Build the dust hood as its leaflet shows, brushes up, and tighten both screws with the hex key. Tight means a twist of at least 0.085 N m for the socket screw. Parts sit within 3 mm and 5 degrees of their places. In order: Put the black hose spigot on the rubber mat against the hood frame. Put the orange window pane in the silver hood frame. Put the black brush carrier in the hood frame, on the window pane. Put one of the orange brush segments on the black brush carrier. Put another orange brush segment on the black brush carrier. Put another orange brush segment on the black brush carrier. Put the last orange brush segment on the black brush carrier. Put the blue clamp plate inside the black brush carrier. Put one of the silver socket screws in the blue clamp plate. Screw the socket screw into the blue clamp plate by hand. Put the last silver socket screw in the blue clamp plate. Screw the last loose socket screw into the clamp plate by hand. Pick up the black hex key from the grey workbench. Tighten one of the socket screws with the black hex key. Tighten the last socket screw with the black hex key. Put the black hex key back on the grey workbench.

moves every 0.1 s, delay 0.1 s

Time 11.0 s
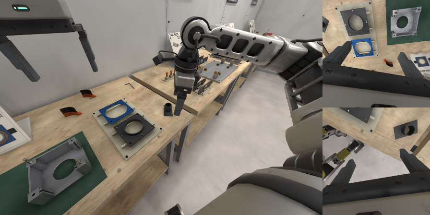C542 R515567331488599501509500600105e591526316 L445529312500600500409500459110e409484250 E475542

R498528536501500506500
R497528536501500506500
R497528536501500506500e498509501
R497528536501500506500e495508503
R497526534501500506500
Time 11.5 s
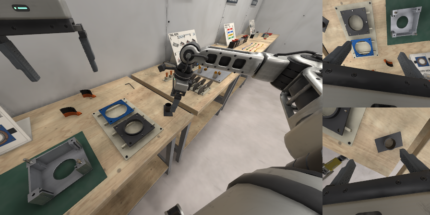C542 R514583351477597501508501600105e590532317 L445529312500600500409500459110e409484250 E475542

R499516521
hold
hold
hold
R499499502501499510460
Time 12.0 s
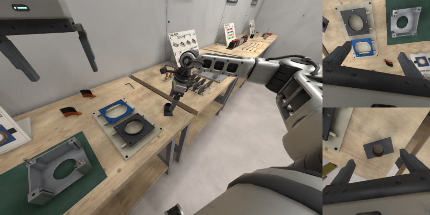C542 R513587356475597502508500600105e589534317 L445529312500600500409500459110e409484250 E475542

R500497503501497521460
R502495503501497524460
R501495503501497524489
R499500503501497523500
R498508503501498521500
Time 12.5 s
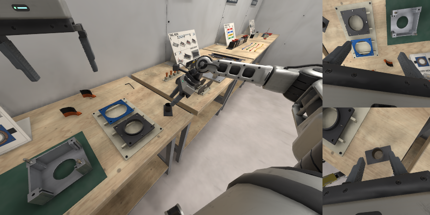C542 R513585357438578501503500600056e601538308 L445529312500600500409500459110e409484250 E475542

R494519502501499513500
R490527501
R487525500
R489517500500500500460
R494509499500500500460
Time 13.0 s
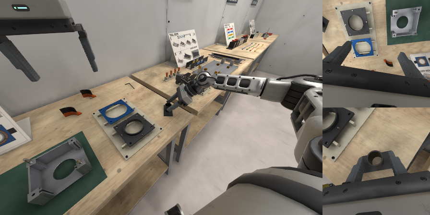C542 R509596358429570501502500600045e599543309 L445529312500600500409500459110e409484250 E475542

R498503500500500500460
R499501499500500500490
R500501499500500500490
R500501500500500499490
hold
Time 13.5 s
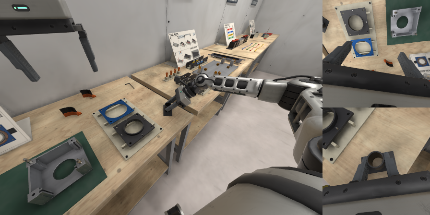C542 R508597358429570501502500600035e599544309 L445529312500600500409500459110e409484250 E475542

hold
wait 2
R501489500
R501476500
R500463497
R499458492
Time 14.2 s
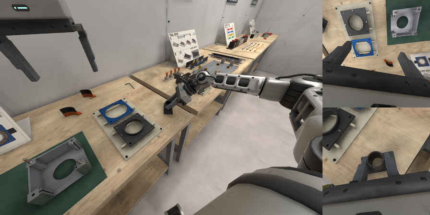C542 R508592358429571502502500600035e599542309 L445529312500600500409500459110e409484250 E475542

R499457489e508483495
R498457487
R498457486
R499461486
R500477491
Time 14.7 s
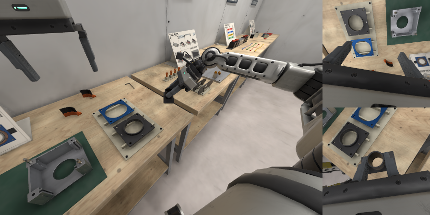C542 R507566351429571502502500600035e603533306 L445529312500600500409500459110e409484250 E475542

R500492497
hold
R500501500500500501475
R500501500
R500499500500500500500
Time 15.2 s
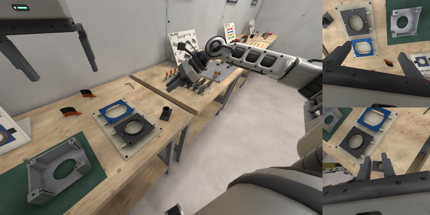C542 R507562350429570501502500600014e603533306 L445529312500600500409500459110e409484250 E475542

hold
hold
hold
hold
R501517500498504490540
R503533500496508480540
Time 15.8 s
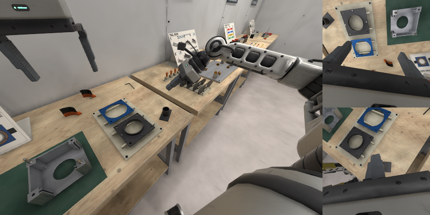C542 R508563350430572502503500600000e602533307 L445529312500600500409500459110e409484250 E475542

R503537500496511476540
R504536500497512477540
R505536499498512477540
R506534499498511478528
R504520500499507487500
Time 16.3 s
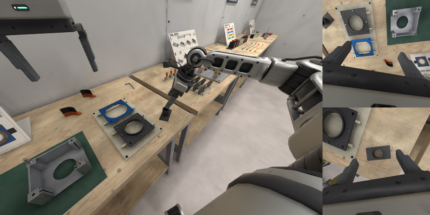C542 R509581349464593506522502598089e594533314 L445529312500600500409500459110e409484250 E475542

hold
R501501500500500499500
R500500500
hold
R500499500501500502460
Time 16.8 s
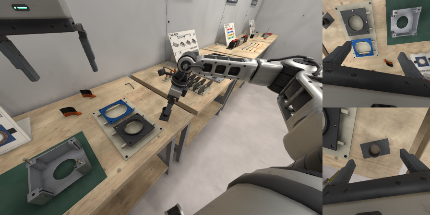C542 R510587350476597507528500596106e590534317 L445529312500600500409500459110e409484250 E475542

R500498499503500510460
R499498498505501519460
R499496498506501523483
R499496499507500523500
R498501499507500522500
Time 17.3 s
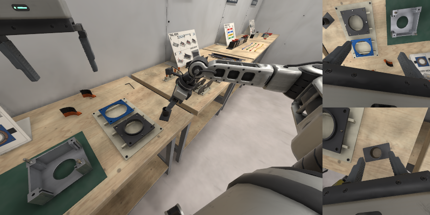C542 R510585349451586515529500596056e603536306 L445529312500600500409500459110e409484250 E475542

R497508500506500520500
R494519501503500512500
R490527502
R488525504
R489518504500501500460e489504511
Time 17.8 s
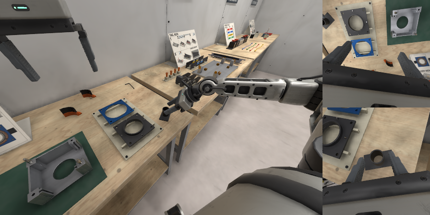C542 R507592349433571520529500596056e606539303 L445529312500600500409500459110e409484250 E475542

R494509502500501500460
R498502501501500500460
R501500500500500500465
hold
hold
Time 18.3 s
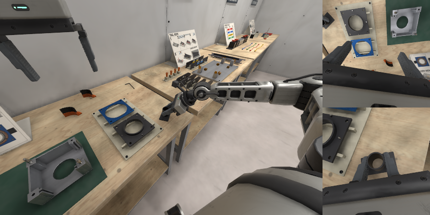C542 R504597350432571521529500596035e603540306 L445529312500600500409500459110e409484250 E475542

hold
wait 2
R500485500 L485506484500496500500
R499470499499501500500 L470513468500491500500
R490461492492504500500 L462516460500490500500e465506459
R480463485484509501500 L463516460500490500500e468508458
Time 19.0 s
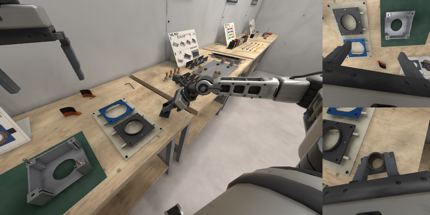C542 R503586349433572519532504595035e603537306 L434533301500600501413500450110e398486239 E475542

R469474478475515501500 L465515461500490500500e471512457
R460486472469520501500 L465514461499490500500e474516457
R457492470466522500500 L465515462499490500500e477519458
R458492470466522498500 L466515462499490500500e479522458
R458492470466522497500 L466516461499490500500e481527457
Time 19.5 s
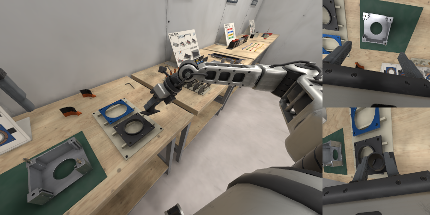C542 R485578336436577503558546567035e592536315 L417541282500600501423501436110e386492219 E475542

R458492469466523495500 L465516461500489500500e484532456
R458493468466523493500 L465516461500490500500e488535457
R459493467467523492500 L465516461499490501500e492538459
R459494468468524491500 L465516460499490501500
R461494470469522490500 L467515462499490500500
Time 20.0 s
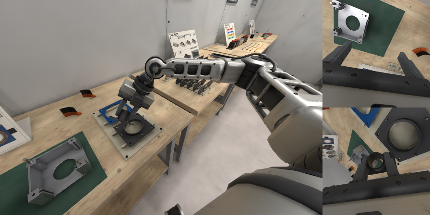C542 R459574318442578477581558493035e564534327 L396550258500600501439501421110e378516191 E475542

R472495479478516492500 L476510473499493500500
R485497488488509495500 L486505485499496501500
R491498493492506497500 L492502491499498501500
R491498493493505497500 L492503491500498500500
R490498492493505497500 L491503491500498500500
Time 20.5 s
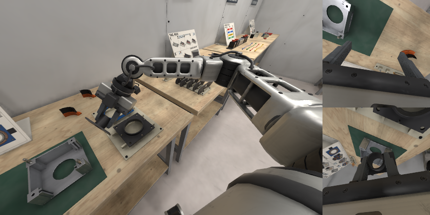C542 R449572310445577467582543463035e552534329 L387554249500600500446500416110e378528183 E475542

R490498493493505497500 L492503491500498500500
R491498493493505497500 L493503492500497500500
R491497492493505497500 L492504492
R486497490491507496500 L488505488499497501500
R476497483483512491500 L479509476499494501500e510512479
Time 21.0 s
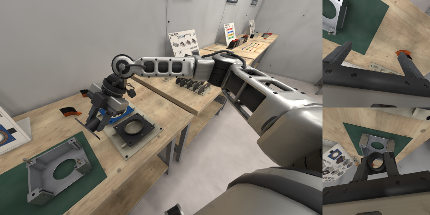C542 R443571306446575462580532448035e545533328 L382556243500600500450500414110e380534179 E475542

R469500477477516487500 L474511469500492500500e515506469
R474511480481514489500 L479508476500494500500e513502475
R483522488487509493500 Le506498489
R493525495493504497500
R499523499498501499500 L501500501
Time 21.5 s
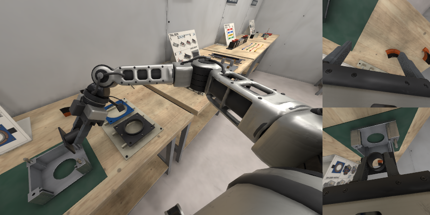C542 R432578297449571451570500428035e532538326 L375559235500600500456500410110e384535170 E475542

R501514500
hold
hold
hold
R499501500
R498503501
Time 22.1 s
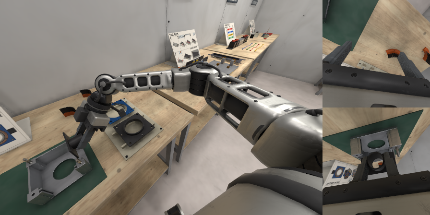C542 R432582297449571451570500428035e532540326 L375559235500600500456500410110e384535170 E475542

R499504501
R500505500
R500505500
R500504500
R500504500
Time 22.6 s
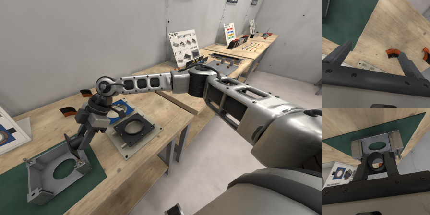C542 R432584298449571451570500428035e532541326 L375559235500600500456500410110e384535171 E475542

R500504500
R500500500
hold
hold
hold
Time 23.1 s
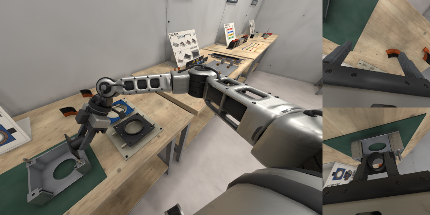C542 R432584298449571451570500428035e532541326 L375559235500600500456500410110e384535171 E475542

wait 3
R500498500
R500495500
R500494500
R500495500500501501500
R501499500
R502502500
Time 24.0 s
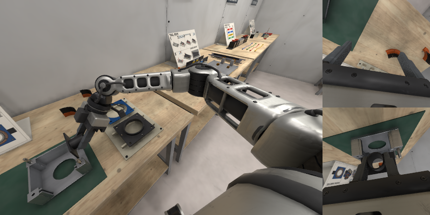C542 R432582298448570451569501428035e533540326 L375559235500600500456500410110e384535171 E475542

R502504500
R501504500
R500504500
R500504500
R500504499
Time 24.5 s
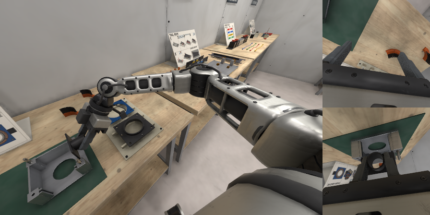C542 R432584298448570451569501428035e533541326 L375559235500600500456500410110e384535171 E475542

R500504499
R500505500
R500505500
R499506500
R499506500
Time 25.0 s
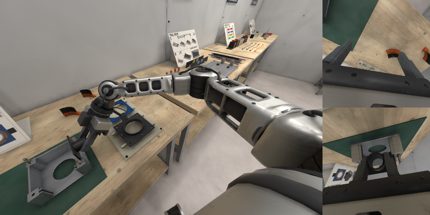C542 R432587297448570451569501428035e533543326 L375559235500600500456500410110e384535171 E475542

R500506500
R500505500
R500505500
R500506501
R500506501
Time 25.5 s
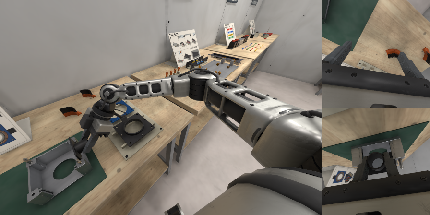C542 R432590298448570451569501428035e533544326 L375559235500600500456500410110e384535171 E475542

R500506500
R500506500
R499506500
R499505500
R500505501
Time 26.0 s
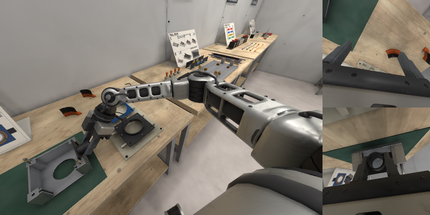C542 R432593298448570451569501428035e532546325 L375559235500600500456500410110e384535171 E475542

R500506501
R500506501
R500505501
R500505501
R500504501
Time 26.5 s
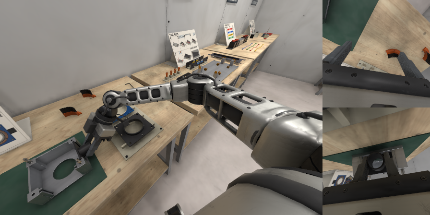C542 R432596298448570451569501428035e532548325 L375559235500600500456500410110e384535171 E475542

R500500500
hold
hold
R500500501
hold
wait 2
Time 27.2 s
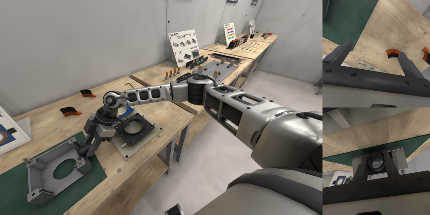C542 R432596298448570451569501428035e532548325 L375559235500600500456500410110e384535171 E475542

E511501
E534502
E567503
E599505
E625506
E638507
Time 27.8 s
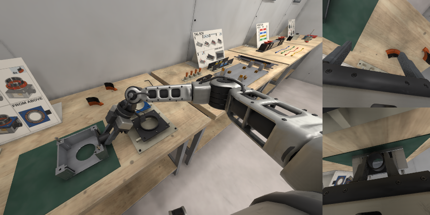C543 R456596315436570469545501411035e559548311 L382559272500600500432500427110e372535208 E493543

E638507
E624507
E599506
E564504
hold
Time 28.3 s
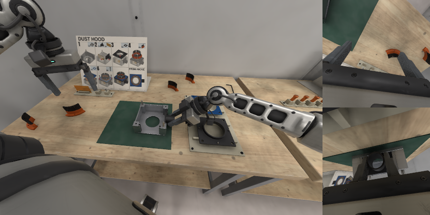C545 R515595325430570512483501401035e596547261 L430558334500600500402500481110e384534288 E529545

hold
hold
hold
hold
hold
R500500500500500500514
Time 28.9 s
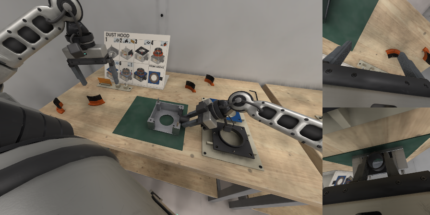C545 R526595323432570520472501404035e599547250 L443558341500600500400500493110e392534301 E535545

R501500501500501500513
L500500501500500500470
R507491497 L493503514501492502500
R517479493 L483508532502482505500
R522469490500500499500 L478511543503476506500
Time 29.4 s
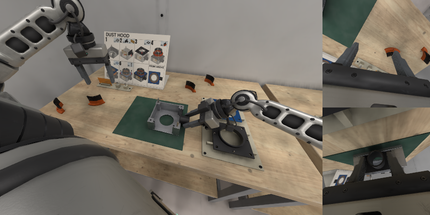C545 R530591322432570521471501404048e602544247 L439560348496600501402497480080e393533302 E535545

R520464486499499497500 L477513546504475506500
R523469479498499494500 L476514545504475507500
R531480471497500490500 L476513544505475507500
R538487467497500489500 L478512544507475506500
R540489467496500488500 L478512544507475506500
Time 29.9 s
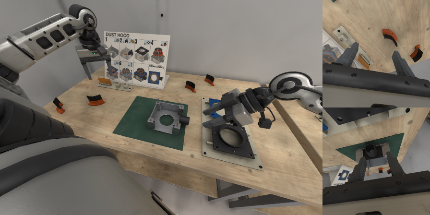C545 R545577309442580518472502404048e612531235 L427567372484599504423490437080e398530311 E535545

R539490466496500488500 L477512544507475506500
R538489466496499488500 L477512544508475506500
R538489465496499488500 L477511545510476506500
R537490465496499488500 L476512545510476506500e528495523
R537490465495500488500 L480517538508480505500e528497521
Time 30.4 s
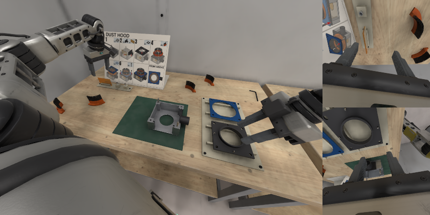C545 R566571290462591513472502404048e618522218 L415573396471595507460495408080e411527323 E535545

R538489465495500488500 L486522528507486503500e523500517
R538488465496499488500 L492518516505492502500e513502509
R538488465496499488500 L496507506e504502504
R538488464496500487500
R538489463496500487500
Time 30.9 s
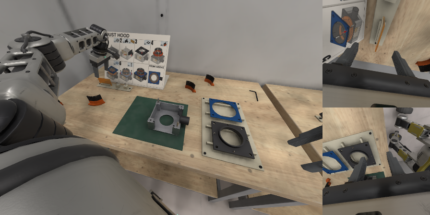C545 R584565272481598507472501404048e620518203 L411580404467594509474500404080e418528328 E535545

R538489465496500488500 L500500501
R538488467495500488500
R527491477496500491500
R511496490
hold
